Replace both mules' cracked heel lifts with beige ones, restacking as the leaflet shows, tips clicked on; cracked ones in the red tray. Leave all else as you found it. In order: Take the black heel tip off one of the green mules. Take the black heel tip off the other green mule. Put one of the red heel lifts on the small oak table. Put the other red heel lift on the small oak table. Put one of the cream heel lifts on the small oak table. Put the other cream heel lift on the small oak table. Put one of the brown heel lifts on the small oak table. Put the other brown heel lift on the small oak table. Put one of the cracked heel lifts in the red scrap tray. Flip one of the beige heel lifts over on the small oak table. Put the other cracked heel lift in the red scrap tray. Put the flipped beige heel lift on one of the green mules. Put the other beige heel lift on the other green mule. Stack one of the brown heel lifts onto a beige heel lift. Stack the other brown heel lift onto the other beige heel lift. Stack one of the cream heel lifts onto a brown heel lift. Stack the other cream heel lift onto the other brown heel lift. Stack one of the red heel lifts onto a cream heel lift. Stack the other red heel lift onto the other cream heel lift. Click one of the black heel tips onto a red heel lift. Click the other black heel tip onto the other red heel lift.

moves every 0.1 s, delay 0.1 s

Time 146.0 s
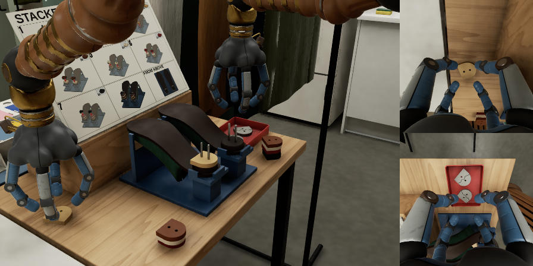C526 R524600506500600500518500402059t500461679i540500678m500540679r461500678e582514420 L422621420500600500477500597062t500541679i541500679m500459679r460500679e486494358

L501508499
L501507498
L501505499
L502503498
L502501497
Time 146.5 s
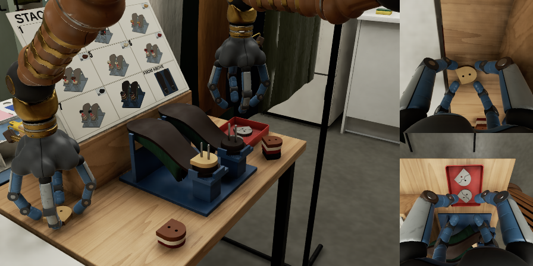C526 R524600506500600500518500402059t500461679i540500678m500540679r461500678e582514420 L422626421500600500477500597062t500541679i541500679m500459679r460500679e478488363

L502501497
Le494494503
L502499497e501502499
Le501501499
Lm500499500e499499500
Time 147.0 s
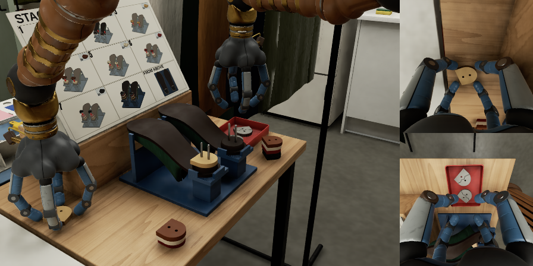C526 R524600506500600500518500402059t500461679i540500678m500540679r461500678e582514420 L423627420500600500477500597062t500541679i541500679m500460679r460500679e475484365

Le499499500
Le499499500
Lr499501500e499499500
Li500501500e499499500
Le499499500
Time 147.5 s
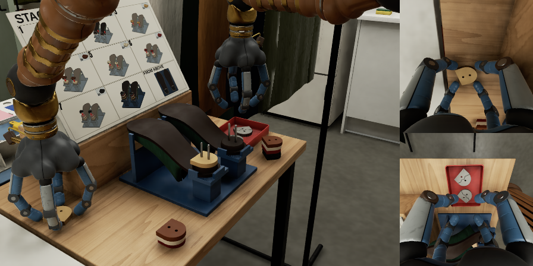C526 R524600506500600500518500402059t500461679i540500678m500540679r461500678e582514420 L422627420500600500477500597062t500541679i541500678m500459679r459500679e475484365

Le499499500
Le499499500
Lt500496500i496500500m500504500r504500500e499499499
Le499499499
Lt500496500i496500500r504500500e499499500
Lt500496500i496500500m500504500r504500500e499499500
Lt500496500i496500500m500504500r504500500e499499500
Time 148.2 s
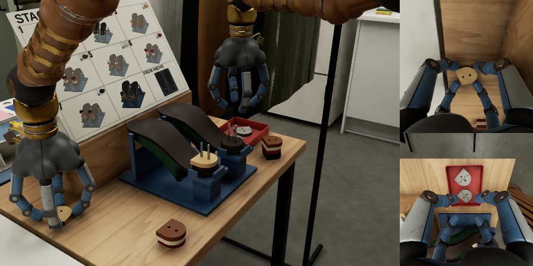C526 R524600506500600500518500402059t500461679i540500678m500540679r461500678e582514420 L423627420500600500477500597054t500536679i537500678m500463679r463500678e475484365

Lt500496500i496500500m500504500r504500500e499498500
Lt500498500i501500500m500504500r499500500e499498500
Li497500499m500502499r503500499e499498500
Lt500497499i494500498m500505498r506500498e499499500
Lt500497498e499499500
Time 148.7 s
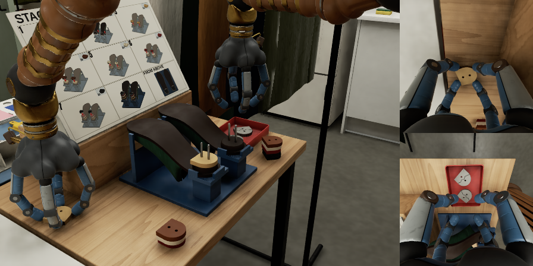C526 R524600506500600500518500402059t500461679i540500678m500540679r461500678e582514420 L422627421500600500477500597049t500533679i536500679m500465679r464500679e475484365

Le498498500
Li496500498e498498500
Le499499500
Le499499500
Le499498500
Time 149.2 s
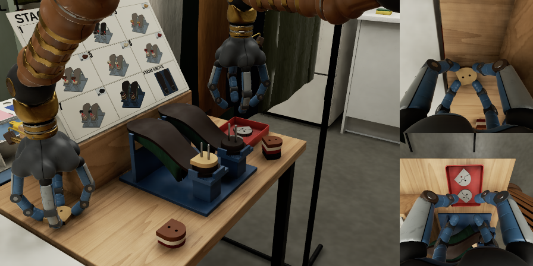C526 R524600506500600500518500402059t500461679i540500678m500540679r461500678e582514420 L422627421500600500477500597048t500533678i535500678m500466678r465500679e475484365

Le499498500
Le499499500
Le499499500
Le499499500
L502498496e501501499
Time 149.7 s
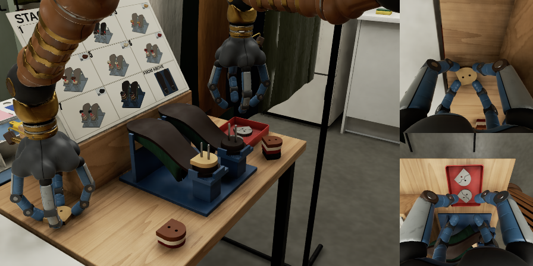C526 R524600506500600500518500402059t500461679i540500678m500540679r461500678e582514420 L423627421500600500477500597048t500533678i535500678m500466678r465500679e475484365

L502496497
L501493497
L501490497m500503499r504500498
L502488496i496501499
L502487497
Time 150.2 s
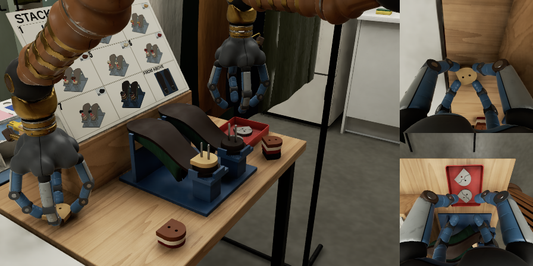C526 R524600506500600500518500402059t500461679i540500678m500540679r461500678e582514420 L422624420500600500477500597048t500533678i535500678m500466678r464500679e482491362

L502489497
L501492498
L500496498
hold
hold
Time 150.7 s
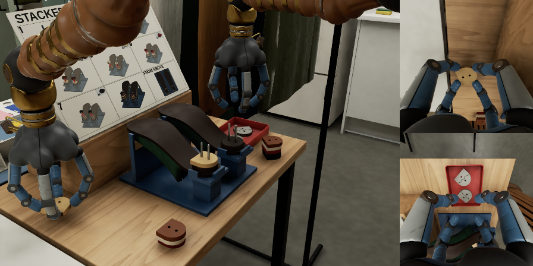C526 R524600506500600500518500402059t500461679i540500678m500540679r461500678e582514420 L423621420500600500477500597048t500533678i535500678m500466678r464500678e488496358

L501498498
hold
Lt500498500i497499499m499503499
hold
R501499500 L501497498
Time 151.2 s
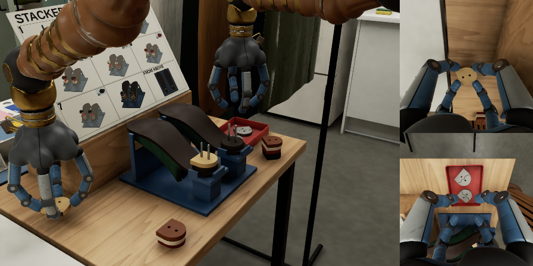C526 R524600506500600500518500402059t500461679i540500678m500540679r461500678e582514420 L423620419500600500477500597048t500533679i535500678m500466678r464500678e488496357

R501499503 L502495496
R502499505 L506490493
R504499506 L509484491
R504499507 L513479489500501500500
R504499507 L517476489500503500500
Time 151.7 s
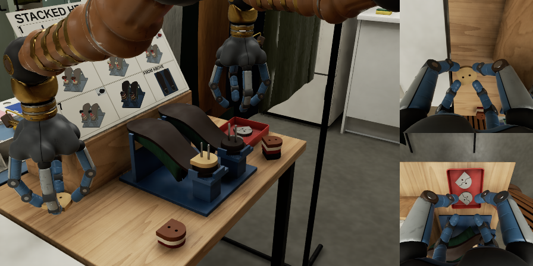C526 R525601509500600500518500402059t500461679i540500678m500540679r461500678e581514421 L425615417500600500477500597048t500533679i535500678m499466679r464500678e494500352

R503499506 L523478493500507500500
R503499505 L527482498499513499500
R502499503 L529484501499517499500
L531485504500518499500
L531486504500518499500
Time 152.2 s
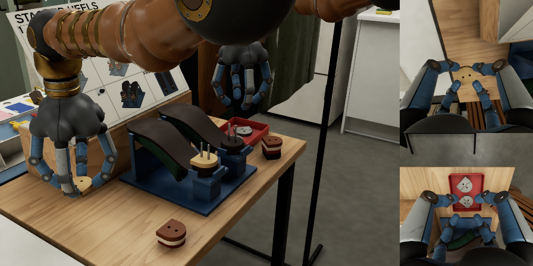C526 R526601512500600500518500402059t500461679i540500678m500540679r461500678e579514423 L439604416499600500498500600048t500533679i535500678m499466679r464500678e506508341

L531486504500518499500
L531485503500518500500
L532485503500518500500
L531485504500518499500
L531486504499518499500
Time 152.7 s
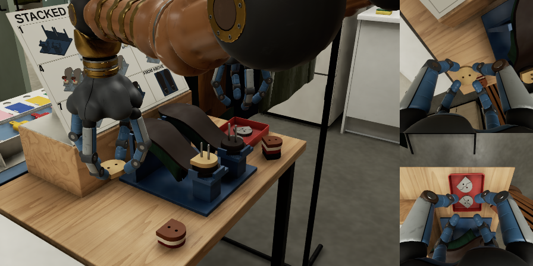C526 R526600512500600500518500402059t500461679i540500678m500540679r461500678e579514423 L456596418499600501533500595048t500533679i535500678m499466679r464500678e514511332

L531485504499517499500
L532485504500517499500
L530485504500518499500
L530486504500518499500
L529487508500517500500
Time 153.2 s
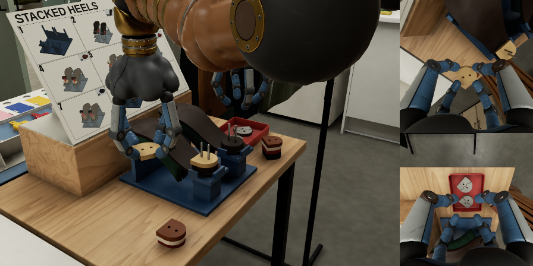C526 R526601512500600500518500402059t500461679i540500678m500540679r461500678e579514423 L473588421500600500563500578048t500533679i535500678m499466679r464500678e518512327

L528489511500517500500
L527492514500518499500
L525495516500518499500
L525497519500517500500
L525499521500517500500t500497498i497500499m501504498r504500499
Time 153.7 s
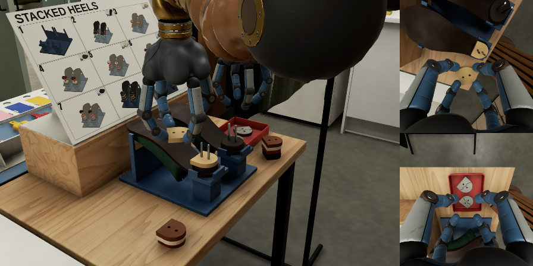C526 R526601512500600500518500402059t500461679i540500678m500540679r461500678e579514423 L488584430500600500585500552048t500533679i535500678m499466679r464500678e520512329

L524500522500517500500
L523500523500517499500
L524500523500518499500
L523500523501518500500t500500501i498500499m500501500
L524499523501518500500t500500501
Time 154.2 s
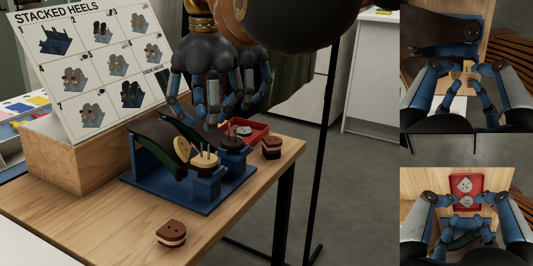C526 R526601512500600500518500402059t500461679i540500678m500540679r461500678e579514423 L501584443500600499598500520042t500531677i532500678m500469677r468500678e520510339

L493499490500494500500t500499501i498500501m500500502r502500501
Lt500497501i499500502m500501502
Li498500501m500502501r502500501
L500499498t500496500i496500500m500504500r504500500
Lt500495500i495500500m500505500r504500500
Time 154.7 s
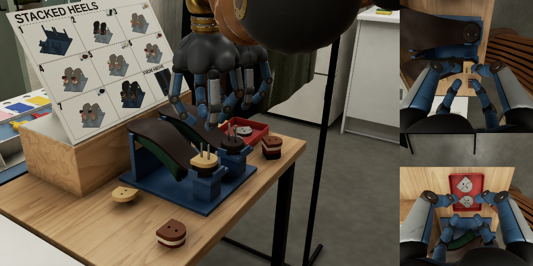C526 R526600512500600500518500402059t500461679i540500678m500540679r461500678e579514423 L501584442500600500598500522038t500528679i530500679m500470679r470500679e520510340

Lt500495500r504500500
Lt500496500i496500500m500505500r504500500
Lt500495500i495500500m500505500r505500500
Lt500495500i495500500m500505500r505500500
Lt500495500i495500500m500505500r505500500
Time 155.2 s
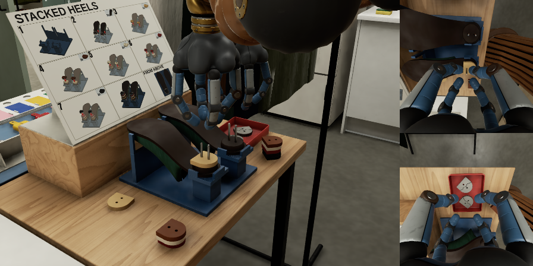C526 R526601512500600500518500402059t500461679i540500678m500540679r461500678e579514423 L501584443500600499598501522024t500520679i523500679m500477679r476500679e520510340

Lt500495500i495500500m500505500r505500500
Lt500495500i495500500m500505500r505500500
Lt500495500i495500500m500506500r505500500
Lt500495500i494500500m500506500r505500500
Lt500495500i494500500m500506500r505500500
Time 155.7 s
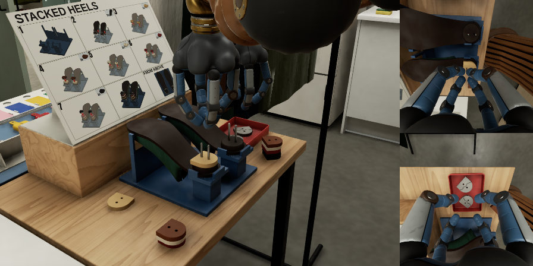C526 R526601512500600500518500402059t500461679i540500678m500540679r461500678e579514423 L501584443500600500598501522008t500513679i516500679m500485679r483500679e520510340

Lt500495500i494500500m500506500r506500500
Lm500504499r504500499
L499499497500501500500t500507499i504500499m500495499r497500499
L496499495500502500500t500507497i511500499m500489499r491500499
L491499491500504500500t500517499i515500498m500484499r485500499
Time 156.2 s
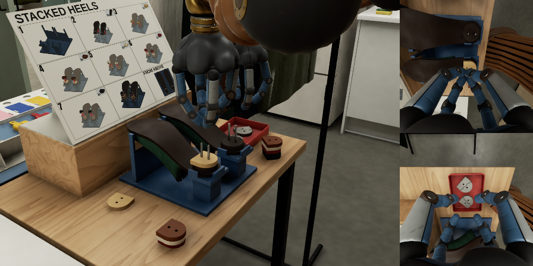C526 R526601512500600500518500402059t500461679i540500678m500540679r461500678e579514423 L500584442500600499598501521006t500513679i515500680m500487679r485500679e520510340

L486499487500506500500t500517500i518500499m500481500r482500500
L480499483500508500500t500519501i518500500m500481500r481500500
L475499479500511500500t500520500i519500500m500481500r481500500
L470499475500513500500t500519500i518500500m500482500r482500500
L465500472500515500500i512500500
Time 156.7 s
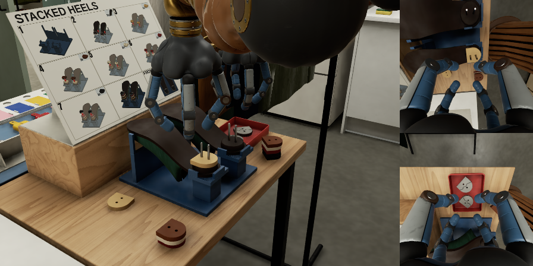C526 R526601512500600500518500402059t500461679i540500678m500540679r461500678e579514423 L490584434500600500600500505062t500541679i541500678m500460678r459500678e519511334

L463502473500515500500
L465505476500515500500
L467509482500514500500
L469514488500513500500
L470518494500512501500
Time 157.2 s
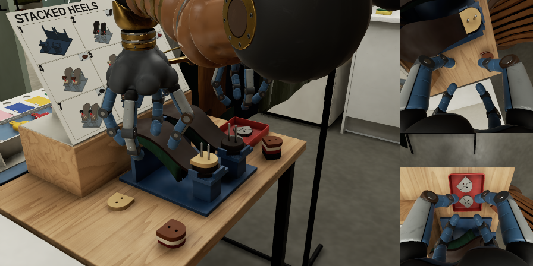C526 R526600512500600500518500402059t500461679i540500678m500540679r461500678e579514423 L470587422501600500597499476080t500550679i550500679m500450679r450500679e517512328

L471521498500512501500
L473522500500512501500
L476523500500511501500
L482523502501508501500
L489521503501504501500
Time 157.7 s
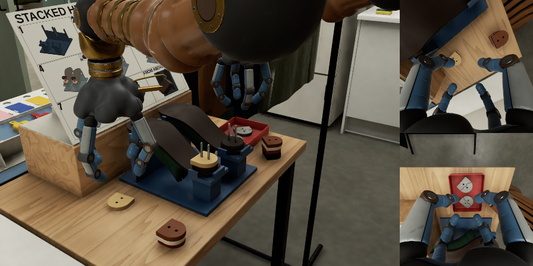C526 R526601512500600500518500402059t500461679i540500678m500540679r461500678e579514423 L455600422501600499589499455081t500550679i550500679m500450679r450500679e511510335

L496521504
L499522505
L501522505
L501521504
L501516503
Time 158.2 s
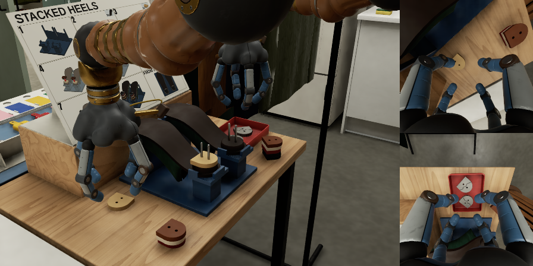C526 R526601512500600500518500402059t500461679i540500678m500540679r461500678e579514423 L453613425500600499588500453081t500550679i550500679m500450679r450500679e507508341

L501510501
L500504500
L501501499
hold
hold
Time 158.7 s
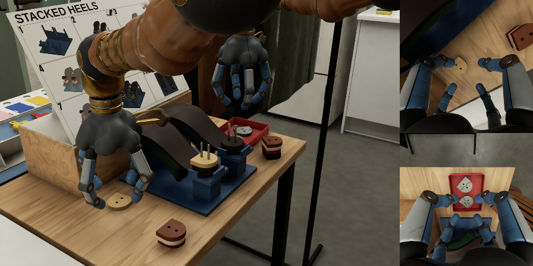C526 R526601512500600500518500402059t500461679i540500678m500540679r461500678e579514423 L453617426500600500588500453081t500550679i550500679m500450679r450500679e505506344

hold
L500502500
L501506502500501500500
L501509503
L502511504500501500500
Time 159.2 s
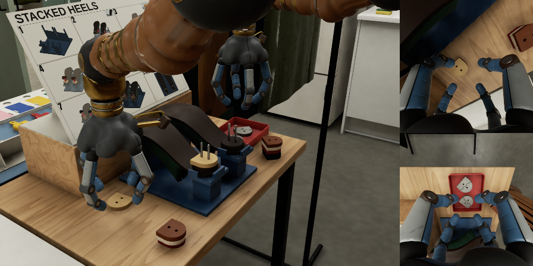C526 R526601512500600500518500402059t500461679i540500678m500540679r461500678e579514423 L454620427500600500588500453081t500550679i550500679m500450679r450500679e504506346

L502510504
L502508503
L501506502
L502506500
L501505500
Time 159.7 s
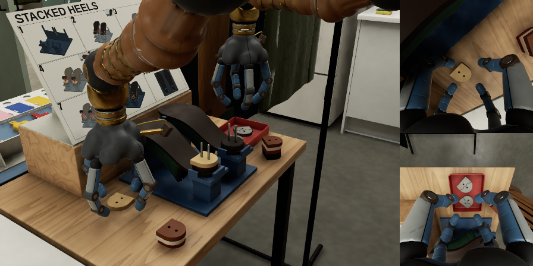C526 R526601512500600500518500402059t500461679i540500678m500540679r461500678e579514423 L454625429500600499588500452081t500550679i550500679m500450679r450500679e502503351

L500504500
L500503499
L501502498
L501501498
hold
hold
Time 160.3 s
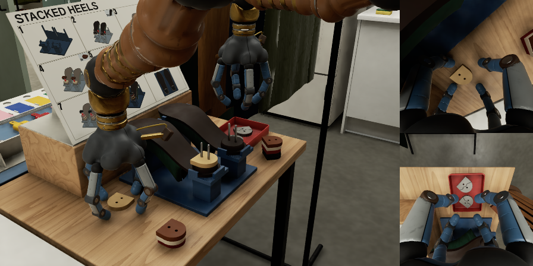C526 R526601512500600500518500402059t500461679i540500678m500540679r461500678e579514423 L454627430500600500588500452080t500550679i549500678m500450678r450500679e500502353

Li501500501m500499501
hold
Li502500501r500500501
hold
Li502500501
Lt500498500i498500500m500502500r503500500
Lt500496500i495500500m500505500r505500500
L501501498t500496500r506500500
Lt500496500i495500500m500505500r505500500
